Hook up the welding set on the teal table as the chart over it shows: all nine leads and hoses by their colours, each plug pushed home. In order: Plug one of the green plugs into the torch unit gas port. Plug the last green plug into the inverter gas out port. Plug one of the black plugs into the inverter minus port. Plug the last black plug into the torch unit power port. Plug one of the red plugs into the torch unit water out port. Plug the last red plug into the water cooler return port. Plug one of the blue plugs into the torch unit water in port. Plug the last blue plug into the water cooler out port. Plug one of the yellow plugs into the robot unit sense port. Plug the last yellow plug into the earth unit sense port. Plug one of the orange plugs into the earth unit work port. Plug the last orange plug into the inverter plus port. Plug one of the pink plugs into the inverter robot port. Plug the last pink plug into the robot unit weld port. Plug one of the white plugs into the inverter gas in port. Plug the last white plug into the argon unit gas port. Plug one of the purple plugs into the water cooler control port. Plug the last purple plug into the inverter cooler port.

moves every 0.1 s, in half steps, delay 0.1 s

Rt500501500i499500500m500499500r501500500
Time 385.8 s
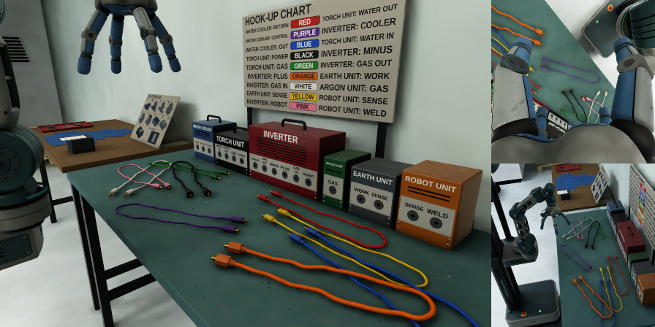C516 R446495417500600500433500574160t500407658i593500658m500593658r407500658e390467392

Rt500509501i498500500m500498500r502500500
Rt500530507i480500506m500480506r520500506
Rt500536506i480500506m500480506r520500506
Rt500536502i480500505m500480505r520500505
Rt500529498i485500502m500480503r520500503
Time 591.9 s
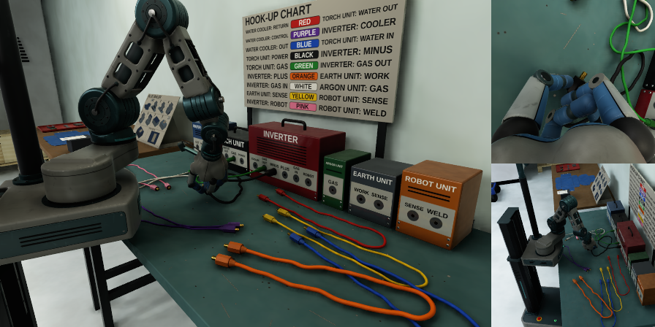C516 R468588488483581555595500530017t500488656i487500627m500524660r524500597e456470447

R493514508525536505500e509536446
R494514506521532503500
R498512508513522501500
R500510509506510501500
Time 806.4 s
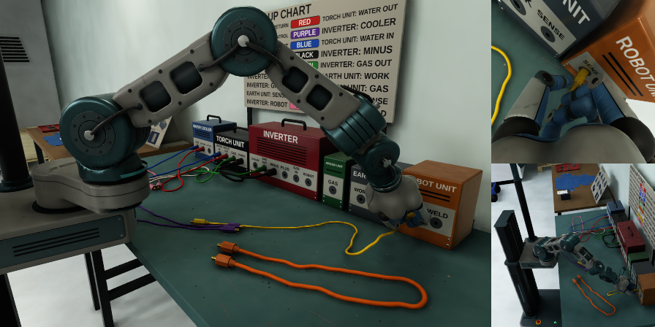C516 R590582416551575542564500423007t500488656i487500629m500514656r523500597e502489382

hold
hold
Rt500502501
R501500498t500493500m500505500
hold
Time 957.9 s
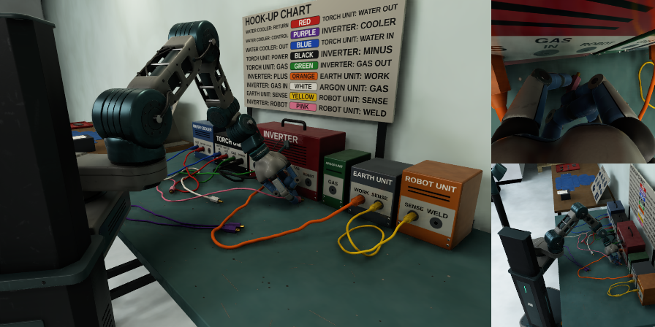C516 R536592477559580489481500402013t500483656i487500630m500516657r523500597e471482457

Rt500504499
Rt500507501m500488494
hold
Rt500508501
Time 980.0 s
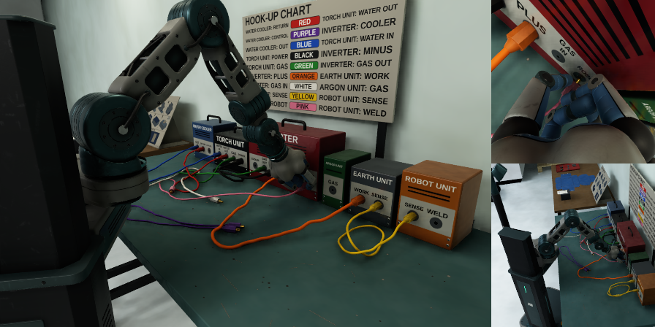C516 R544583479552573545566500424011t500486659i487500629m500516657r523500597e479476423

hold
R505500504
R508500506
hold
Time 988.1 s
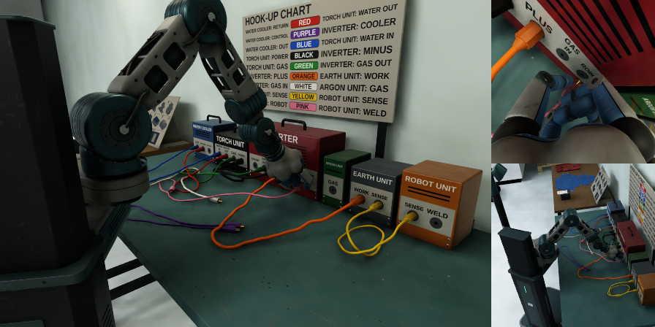C516 R540582476552573545565500424011t500487658i487500629m500518658r523500597e476473422

R469506466500530500500
R470506461500538500500
R469506460500544497500
R470510456500546497500
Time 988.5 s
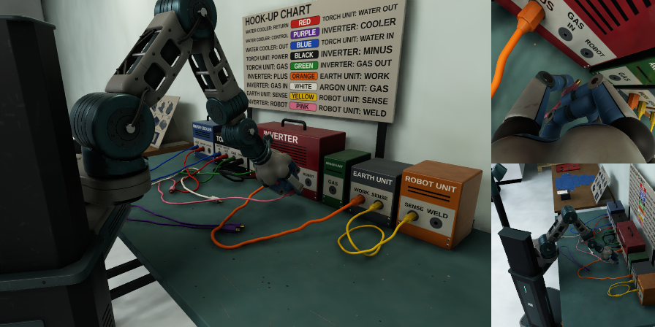C516 R535583469559573535549501413011t500487658i487500629m500518658r523500597e472471426

R474510454500546497500
R479514451498548499500
R484516454498544499500e481522544
R491518461500540497500e487524536
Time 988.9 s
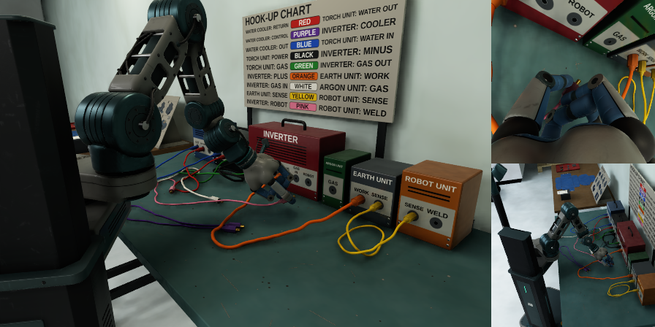C516 R529585459568572514519501402011t500487658i487500629m500518658r523500597e466473437

R500520466500536497500
R508520475498530499500
R512518486
R512512492500506500500
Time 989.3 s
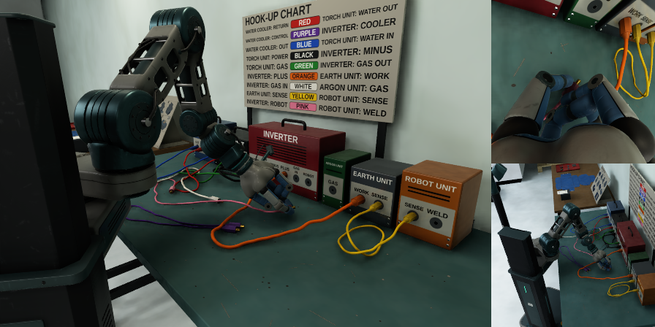C516 R530590451570571495492501400011t500487658i487500629m500518658r523500597e466478444

R507508495
hold
R500500500
hold
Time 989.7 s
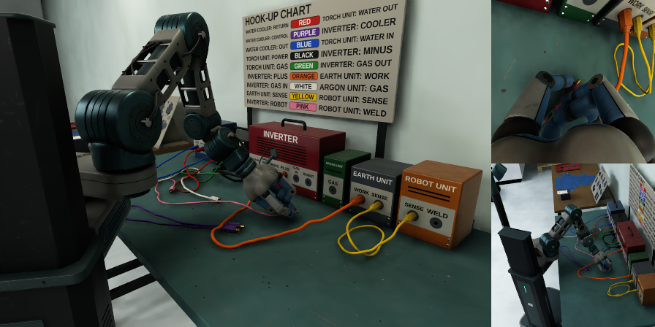C516 R531591451570571495491501400011t500487658i487500629m500518658r523500597e467479444

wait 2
Rt500492499m500505500
hold
Rt500493499m500505500
Rt500491500m500504500
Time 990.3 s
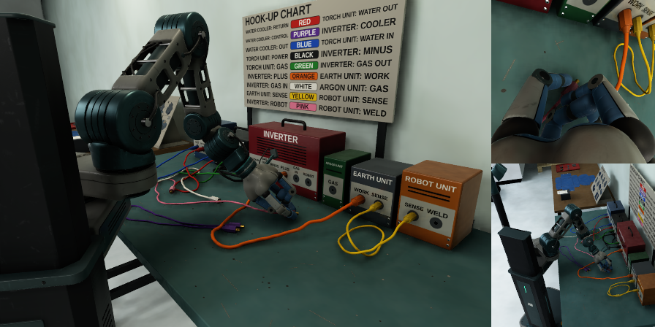C516 R531591450570571495491501400019t500482657i487500629m500520658r523500597e467479444

Rt500496501m500501500
hold
Rt500501501m500499500
hold
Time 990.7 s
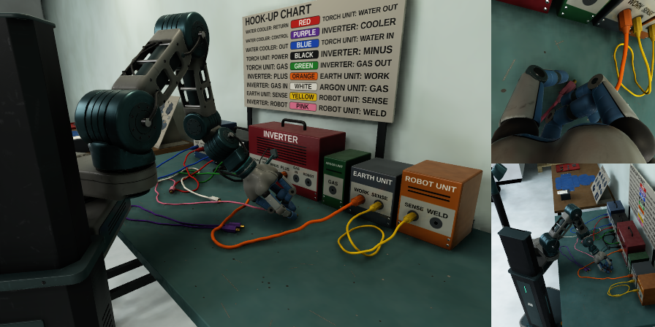C516 R531591451570571495491501400027t500477658i487500629m500522658r523500597e467479444

Rt500501500
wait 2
R496496505498508496500
R492494506498516493500
R491500508497522492500
R493506505495526490500e486532541
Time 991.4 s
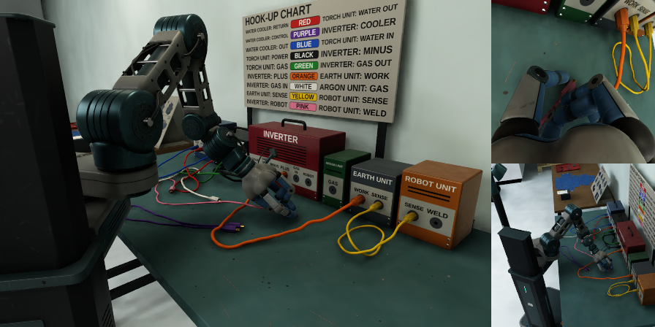C516 R530590451571569490486501401027t500477658i487500629m500522658r523500597e465480447

R498510506497522492500t500501500
R499512504498514493500
R500508500
hold
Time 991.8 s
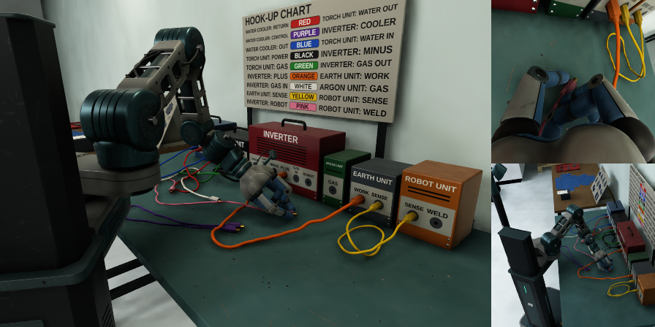C516 R529592452573565478471500404026t500478658i486500627m500522658r523500596e463487454

hold
hold
hold
R500504500
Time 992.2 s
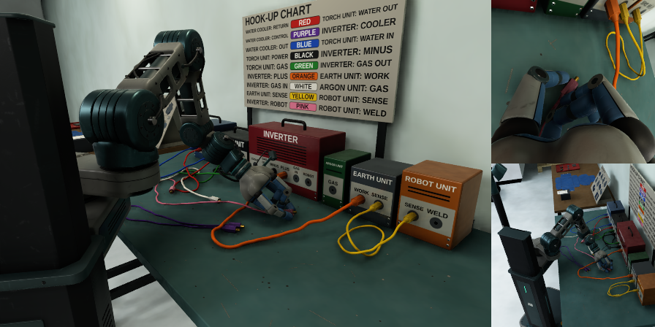C516 R529592452573565478471500404026t500478658i486500627m500522658r523500596e463487454

R500506500
hold
hold
hold
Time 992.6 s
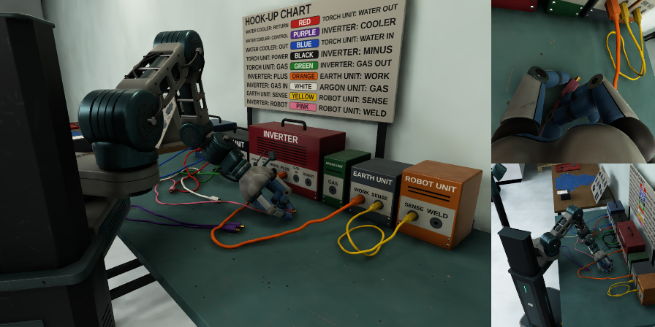C516 R529592452573565478471500404026t500478658i486500627m500522658r523500596e463487454

R503502500
hold
hold
hold
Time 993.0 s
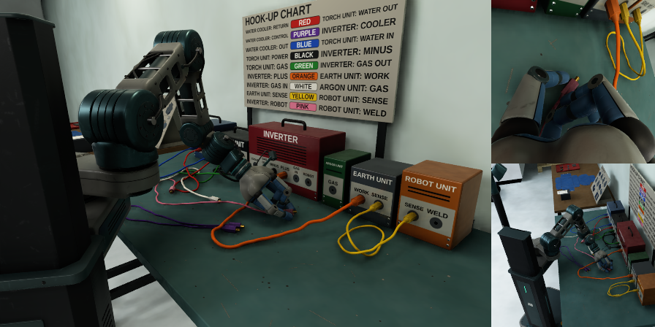C516 R529592452573565478471500404026t500478658i486500627m500522658r523500596e463487454

R498504506
R495504512
hold
hold
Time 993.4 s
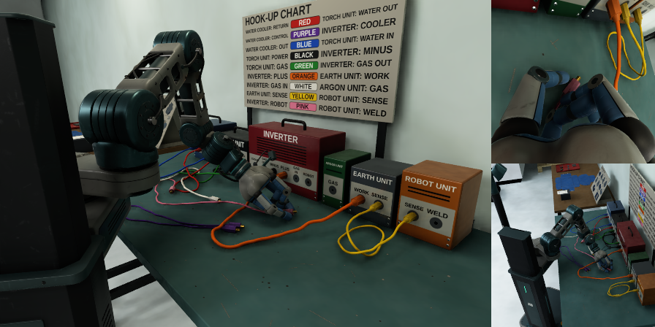C516 R529592453573565478471500404025t500478658i486500628m500522658r523500596e462487455

R499502502t500499499
hold
Rm500499500
hold
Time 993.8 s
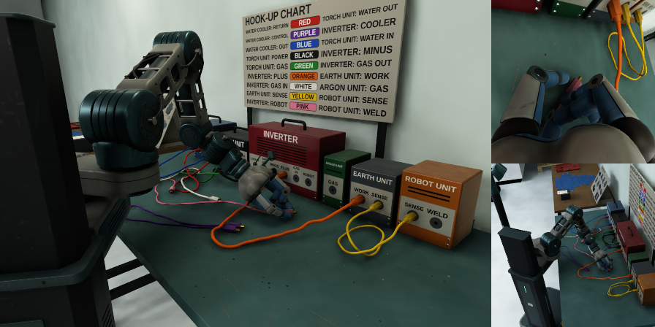C516 R528592453573565478471500404026t500477657i486500628m500522658r523500596e462487455

Rt500507502m500491498
Rm500490497
Rt500508501
Rt500509500
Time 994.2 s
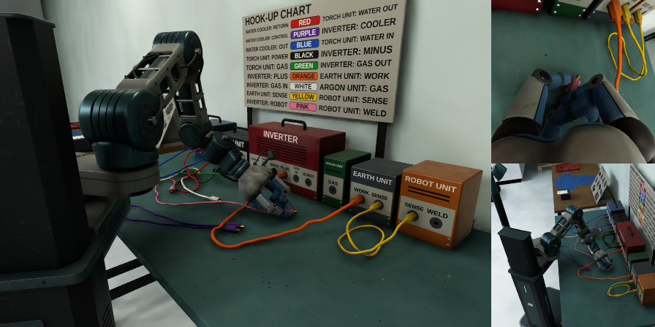C516 R528592454573565478471500404014t500483659i486500628m500515656r523500597e462487455

Rt500510498m500496498
Rt500513496
Rt500516492
Rt500515491
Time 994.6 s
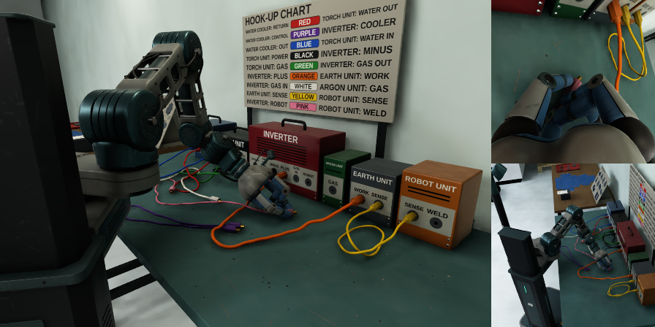C516 R528592454573564478471500404012t500489659i486500628m500519658r523500597e462487455

Rt500510493
Rt500505495
Rt500502496
Rt500501496
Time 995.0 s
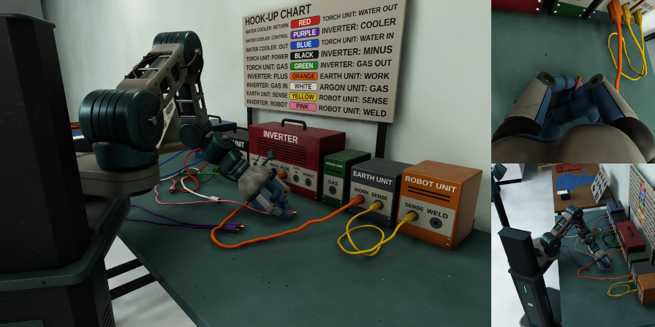C516 R528592453573565478471500404012t500490657i486500628m500521658r523500597e462487455

Rt500501498
Rt500501500
Rt500501503m500495500
Rt500505501m500489495
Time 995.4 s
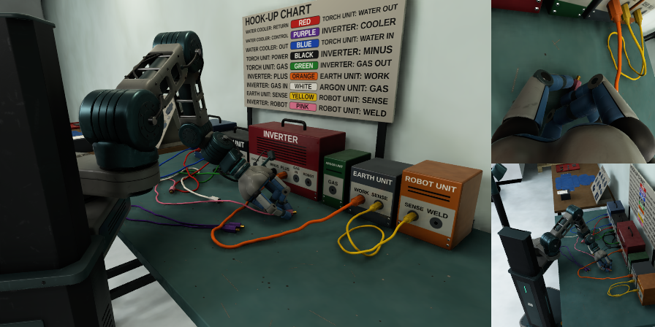C516 R528592453573565477471500404013t500487657i486500628m500520658r523500597e462487455

Rt500507501
hold
hold
Rt500505496
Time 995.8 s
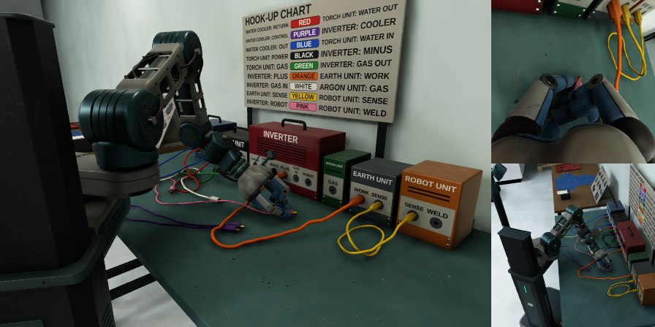C516 R528592453573564478471500404012t500489660i486500628m500520658r523500597e462487455

Rt500498498
hold
Rt500500499
Rt500503498
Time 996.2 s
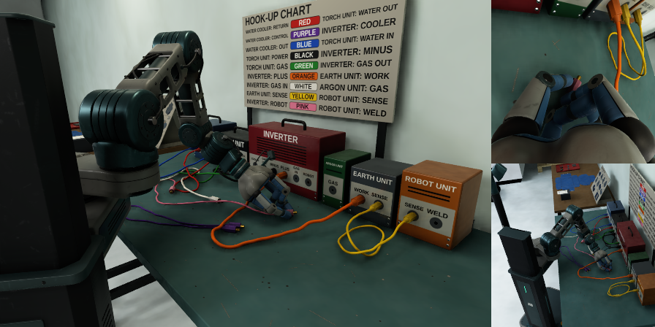C516 R528592453573565478471500404013t500486659i486500628m500518657r523500597e462487455

Rt500505497
Rt500507496m500490496
Rt500509496
Rt500510496
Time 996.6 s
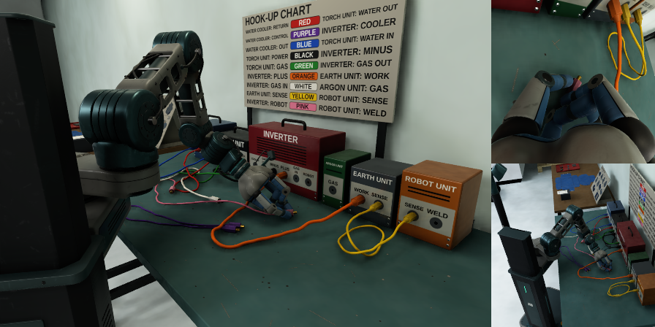C516 R528592453573565478471500404012t500487658i486500628m500518657r523500597e462487455

Rt500511495m500489495
Rt500511495m500488494
hold
hold
Rt500511494m500487494
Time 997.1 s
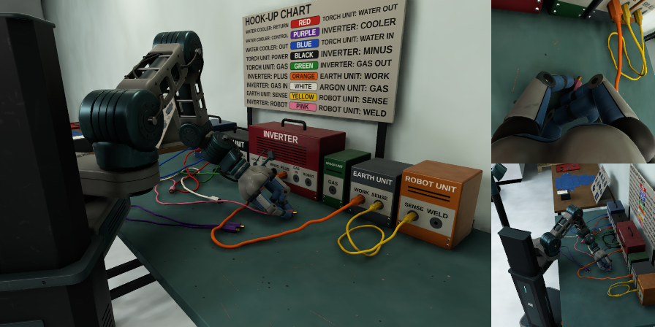C516 R528592453573565478471500404011t500489658i486500628m500519658r523500597e462487455

hold
hold
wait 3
R499486502e492490482
R496468505
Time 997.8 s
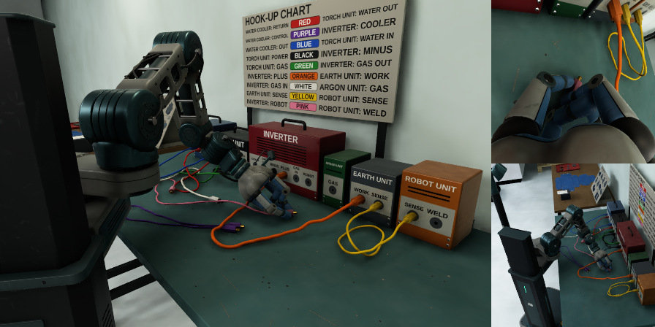C516 R528592453573565478471500404011t500489658i486500628m500519658r523500597e461487453

R496458507500488503500t500499500
R498458511500476503500
R503462515502468504500
R505464522500462506500t500504498
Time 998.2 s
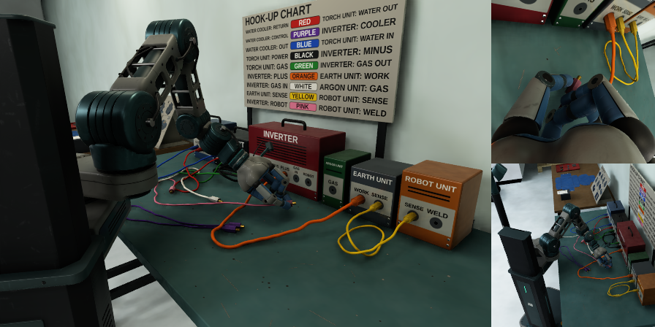C516 R528584455574566486482500402012t500484659i486500628m500516657r523500597e459478445

R508468531499456507500t500509496m500490495
R514474536499454507500t500513494m500490495
R520482541501452508500
R525490545501450508500t500504498
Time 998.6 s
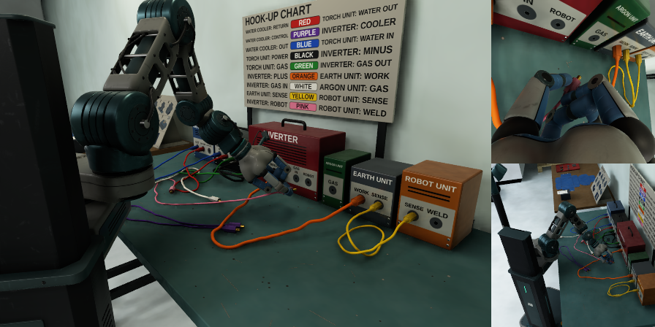C516 R529579462572569506509499400012t500485659i486500629m500515656r523500597e460472437

R529498543499450507500t500506497
R530504539498454506500t500508496
R530510533500458506500t500512495
R526514528500462506500t500515493
